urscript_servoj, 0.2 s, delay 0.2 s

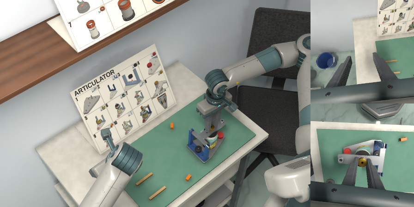R joints 115 64 -116 124 -83 81 -102, 482 -347 146, 0 0 -100, 35 94 0, 22. L joints 93 34 -62 120 -106 103 66, 615 117 343, 55 -12 -83, -22 -98 0, 60. Torso joints 711. Camera 38 586 1522, 39 -51 -77, -81 -59 -2
servoj([2.0064, 1.1121, -2.0255, 2.1728, -1.4536, 1.4147, -1.7762]) # right
rq_move(210) # right
servoj([1.6272, 0.5893, -1.0834, 2.0893, -1.8544, 1.8002, 1.1604]) # left
rq_move(135) # left
set_torso([0.711])

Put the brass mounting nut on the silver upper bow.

servoj([2.0089, 1.1073, -2.0459, 2.1682, -1.4567, 1.3989, -1.1275]) # right
rq_move(233) # right
servoj([1.6259, 0.5894, -1.0842, 2.0893, -1.8558, 1.7991, 1.1601]) # left
